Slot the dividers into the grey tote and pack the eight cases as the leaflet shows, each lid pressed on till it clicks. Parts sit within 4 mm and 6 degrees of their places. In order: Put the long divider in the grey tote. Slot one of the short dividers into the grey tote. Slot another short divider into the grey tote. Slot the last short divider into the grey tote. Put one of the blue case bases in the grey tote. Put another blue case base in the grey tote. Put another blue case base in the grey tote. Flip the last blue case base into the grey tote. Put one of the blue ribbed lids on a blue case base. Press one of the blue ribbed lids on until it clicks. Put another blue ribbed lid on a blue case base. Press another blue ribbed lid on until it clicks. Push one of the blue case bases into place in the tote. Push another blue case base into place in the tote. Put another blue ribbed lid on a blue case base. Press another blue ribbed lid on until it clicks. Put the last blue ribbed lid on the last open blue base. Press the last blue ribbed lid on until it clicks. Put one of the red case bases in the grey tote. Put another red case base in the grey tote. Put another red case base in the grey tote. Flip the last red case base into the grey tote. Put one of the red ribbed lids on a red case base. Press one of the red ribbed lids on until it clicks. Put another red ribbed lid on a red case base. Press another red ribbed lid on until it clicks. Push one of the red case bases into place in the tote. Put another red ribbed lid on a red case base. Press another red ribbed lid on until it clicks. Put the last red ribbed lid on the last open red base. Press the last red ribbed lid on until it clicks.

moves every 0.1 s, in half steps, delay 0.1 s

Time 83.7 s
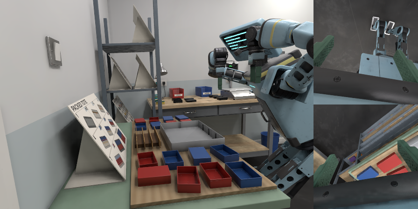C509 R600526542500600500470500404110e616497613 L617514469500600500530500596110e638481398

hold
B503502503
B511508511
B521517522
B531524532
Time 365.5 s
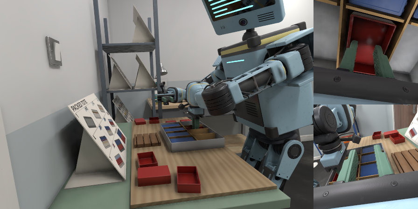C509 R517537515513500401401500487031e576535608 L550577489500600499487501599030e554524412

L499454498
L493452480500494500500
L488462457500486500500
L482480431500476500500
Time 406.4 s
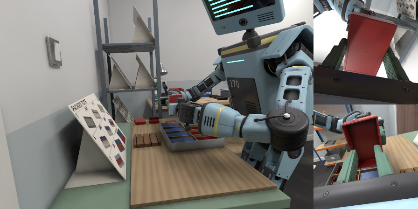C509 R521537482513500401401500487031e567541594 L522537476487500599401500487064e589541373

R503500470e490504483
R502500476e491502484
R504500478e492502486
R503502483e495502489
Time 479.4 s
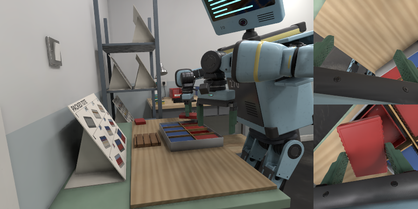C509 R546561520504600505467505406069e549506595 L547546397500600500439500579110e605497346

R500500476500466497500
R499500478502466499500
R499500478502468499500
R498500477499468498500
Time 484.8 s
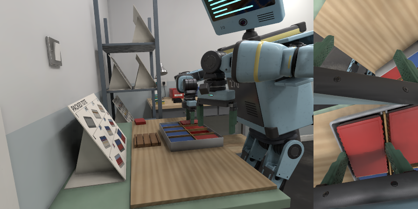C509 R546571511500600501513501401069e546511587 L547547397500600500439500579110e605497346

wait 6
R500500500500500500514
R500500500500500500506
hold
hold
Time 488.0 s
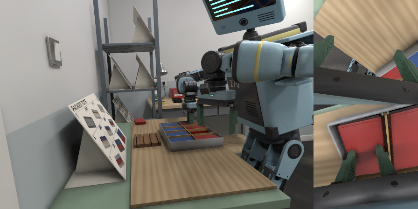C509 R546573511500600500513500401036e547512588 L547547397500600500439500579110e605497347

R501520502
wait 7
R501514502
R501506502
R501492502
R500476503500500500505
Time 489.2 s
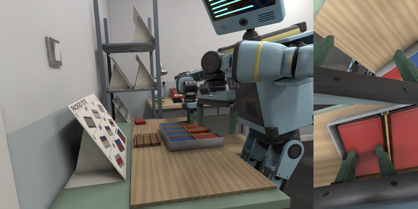C509 R546573511500600500513500401036e546512588 L547547397500600500439500579110e605497346

R487462509500506500500
R471462518500514500506
R451478528500524500500
R439496535500532500504
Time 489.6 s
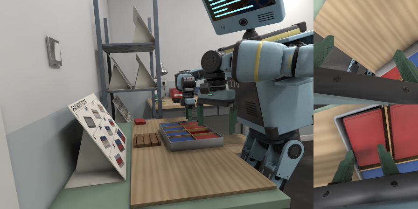C509 R543566513500600500508500400042e547508590 L547546397500600500439500579110e605497346

R436502542500534500500
R437502543500534500504
R436500542500534500500
R435502540500534500505
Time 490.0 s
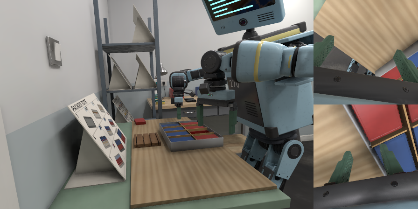C509 R530566522500600500484500401050e550507596 L547546397500600500439500579110e605497346

R435502543500534500500
R436502544500534500504
R437502543500536500500
R438500540501534502504
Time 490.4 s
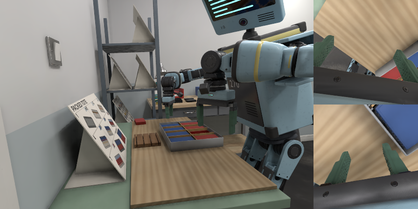C509 R514566533501600500455500411059e552506599 L547546397500600500439500579110e605497346

R436500542501534502500
R435500543500534500504
R435502543500534500500
R433502541501534502504
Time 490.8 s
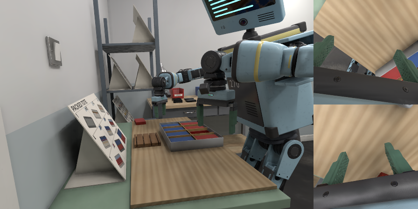C509 R502566541501600500436500423067e552506599 L547546397500600500439500579110e605497346

R435502540501534502500
R437502539500534500504
R437504539500534500500
R435504543501534502505
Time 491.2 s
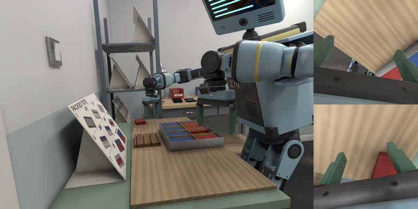C509 R488566550501600500418501442075e549506595 L547546397500600500439500579110e605497346

R435502543501534502500
R435502540501532502503
R442510535501530502500
R452518530501524502500
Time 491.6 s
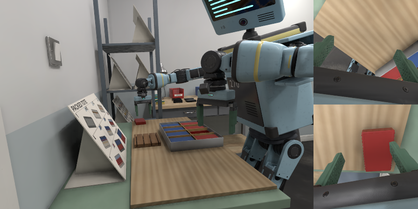C509 R473567559501600499406501465083e544505586 L547546397500600500439500579110e605497346

R473528517501514502500
R490532507
R500528503
R500516500
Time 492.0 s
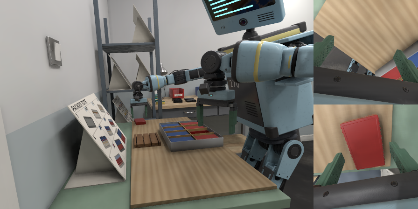C509 R467572563501600500403501477083e541507578 L547547397500600500439500579110e605497346

R500508497
hold
hold
hold
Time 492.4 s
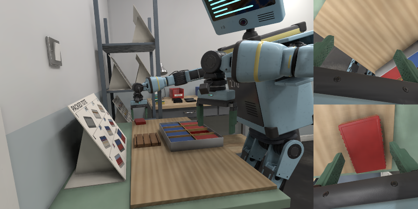C509 R467574563500600500403500477083e542508578 L547546397500600500439500579110e605497346

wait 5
R500502500
R500504500
R500508500
R502510499
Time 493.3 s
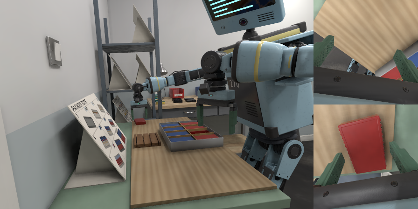C509 R467575563500600500403500477083e542508578 L547547397500600500439500579110e605497346

R502510499
R500508500
R500508500
hold
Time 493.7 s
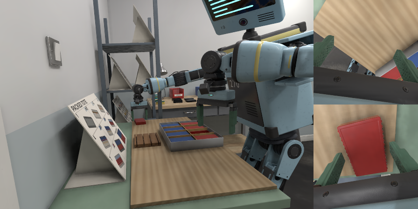C509 R467577563500600500403500477083e542509577 L547547397500600500439500579110e605497346

hold
R500500500
hold
hold
R500500500500500500478
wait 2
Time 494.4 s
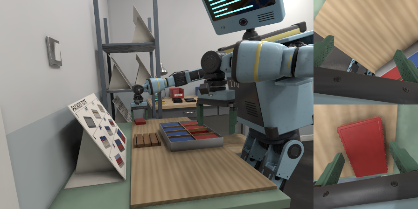C509 R467577563500600500403500477074e542509577 L547547397500600500439500579110e605497346

hold
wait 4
R500492500
R500480500
R500468500
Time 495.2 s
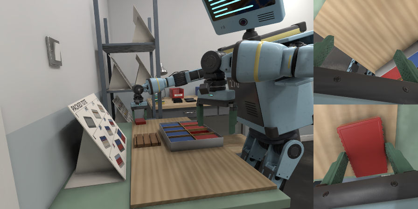C509 R467577563500600500403500477069e542509577 L547547397500600500439500579110e605497346

R500460500
R500452500
R502450496
R516458481499492498500
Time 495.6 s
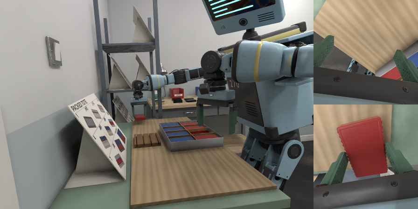C509 R467568563500600500403500477069e542505580 L547547397500600500439500579110e605497346

R533470464500482497500
R550482449502476499500
R559492435500472497500
R565498430500468497500
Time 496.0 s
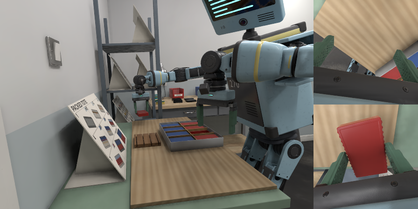C509 R474561556500600501406501466069e544503586 L547547397500600500439500579110e605497346

R567498429500468497500e506496515
R567498429500468497500
R564500431500468497500
R563502430499468496500
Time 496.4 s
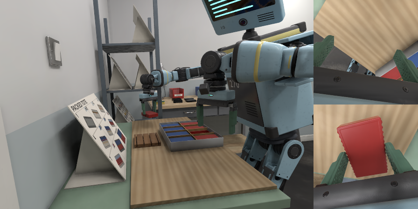C509 R488561540501600502417502444069e545503589 L547547397500600500439500579110e605497346

R564502431499468496500
R565502433500468497500
R566500435500468497500
R565500433500468497500
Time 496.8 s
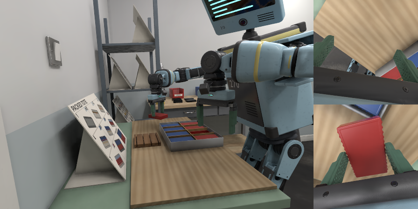C509 R503561524503600503435504424069e544504586 L547547397500600500439500579110e605497346

R565500430500468497500
R566500427500468497500
R566498427499468498500
R565498430499468498500
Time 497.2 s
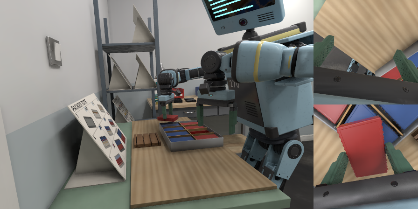C509 R516561510504600504453505412069e541505580 L547547397500600500439500579110e605497346

R565500433500468497500
R567502432502468499500
R567502429502468499500
R565500430500468497500
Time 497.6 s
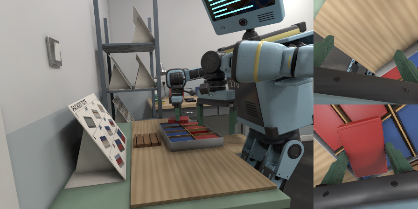C509 R530561495504600505476506403069e538506568 L547547397500600500439500579110e605497346

R562498432500468497500
R564498431500468497500
R562500432500470497500
R550508446499476498500
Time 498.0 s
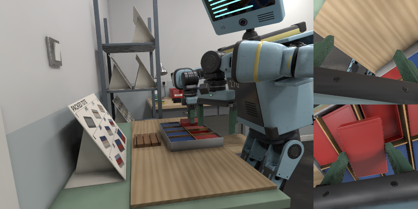C509 R544561479504600507501507400069e537507552 L547547397500600500439500579110e605497346

R535518462500484500500
R516522481500492500500
R504522495
R500518500
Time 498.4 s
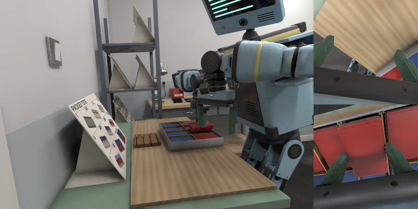C509 R552564471503600508514507401069e538509542 L547547397500600500439500579110e605497346

R501514502
R498508501
R498506501
hold
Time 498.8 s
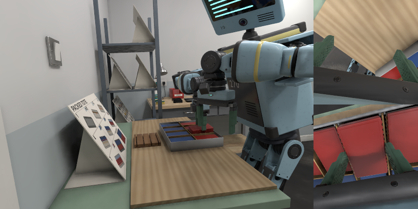C509 R552567471503600507514507401069e538510543 L547547397500600500439500579110e605497346

hold
hold
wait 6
R497502500
hold
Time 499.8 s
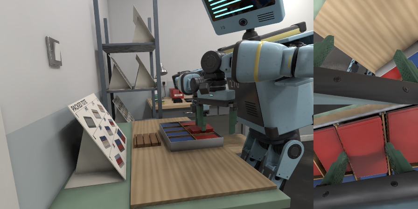C509 R552567471503600507514507401069e538511543 L547547397500600500439500579110e605497346

R497504500
R497504500
R497504500
R499504498
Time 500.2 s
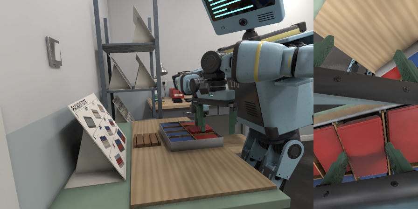C509 R551568471503600507514507401069e538511543 L547547397500600500439500579110e605497346

R499504498
R500504500
R502504499
hold
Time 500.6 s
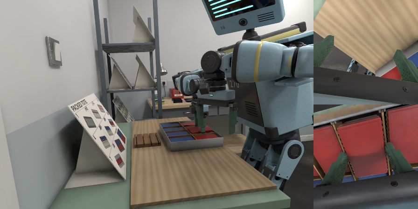C509 R551569471503600507514507401069e538511542 L547547397500600500439500579110e605497346

R500502500
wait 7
R500500500
hold
hold
R501500502
R501500502501500502500
R501500502
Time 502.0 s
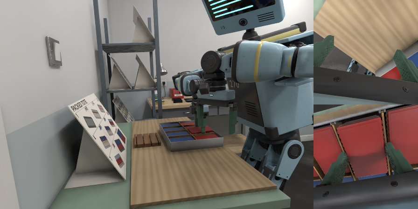C509 R551569471503600507514507401069e538512543 L547547397500600500439500579110e605497346

R501500502
R500500503498500501500
R501500504497500502500
R501502502497500502500
